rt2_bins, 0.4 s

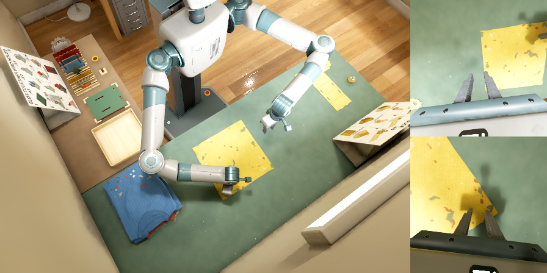R 632 -309 35, 0 0 -100, 60 -80 0, 37. L 570 18 183, 0 0 -100, -15 -99 0, 32. Base. Camera 750 -570 1452, -26 24 -94, 66 75 1

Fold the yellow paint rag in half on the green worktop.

0 135 130 160 128 128 186 193 128 128 128 128 128 128 191 128 128 128
